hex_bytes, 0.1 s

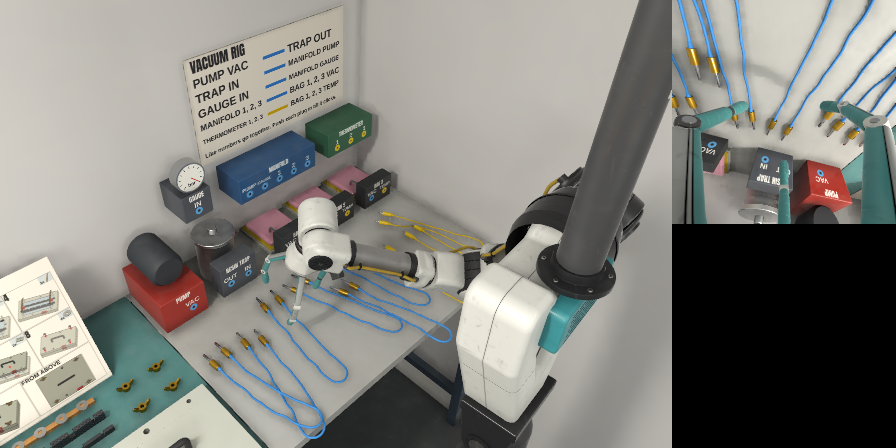R -108 1015 948, -24 95 20, -83 -10 -55, 123, tips 0 -68 200, 59 34 200, -59 34 200. Base. Camera 1101, 0 64 77, 100 0 0

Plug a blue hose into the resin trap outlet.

84E85C8117E37788706938008328007D17E47FF82E7E47FF800800800
